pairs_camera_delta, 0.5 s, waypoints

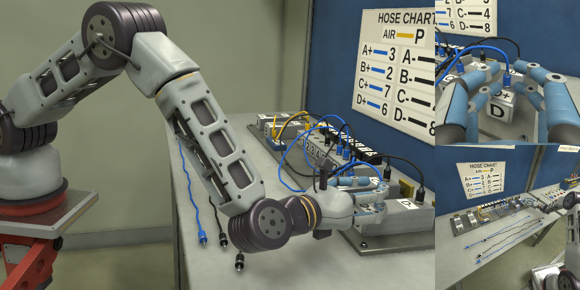R 281 89 714, 87 -14 48, 50 19 -85, 18, tips 18 -18 146, 18 16 146, -18 17 146, -18 -17 146. Base. Camera 402, 0 -95 -32

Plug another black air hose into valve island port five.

position x=-113 y=-30 z=-72 rotation rx=-12.9 ry=-10.6 rz=+6.4 grip=+2 thumb thumb_x=+0 thumb_y=-1 thumb_z=+0 index index_x=+0 index_y=+2 index_z=+1 middle middle_x=+0 middle_y=+2 middle_z=+1 ring ring_x=+0 ring_y=-1 ring_z=+1 | base forward=+0 left=+0 turn_left=+0.0
